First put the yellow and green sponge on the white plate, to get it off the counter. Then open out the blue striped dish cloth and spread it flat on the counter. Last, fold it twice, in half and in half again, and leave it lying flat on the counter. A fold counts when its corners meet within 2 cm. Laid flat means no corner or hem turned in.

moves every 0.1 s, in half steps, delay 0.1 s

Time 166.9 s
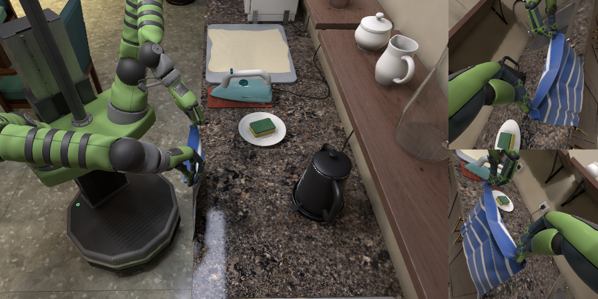C549 R480687384525597496569485571000t515536646i523548643m506550643e357630375 L480687444525597504431515570000t514462645i522458643m506455644e436602549

R561524501499500492500 L561522501499500492500
R558526501499500492500 L560524500499500492500
R558528499499500492500 L558526501499500492500
R557528500499500492500 L560528503499500492500
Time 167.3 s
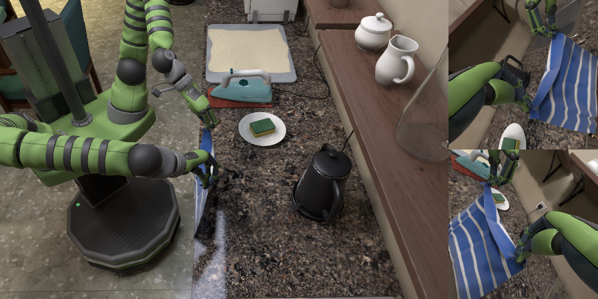C549 R491690384529596496568482571000t515536646i523548643m506550643e365635374 L490691443529596504431518570000t514462645i522458643m506455644e437601545

R557528500499500492500 L558528501499500492500
R557528500499500492500 L560528503501500493500
R556528502499500492500 L558528501501500493500
R555526499499500492500 L558526501501500493500
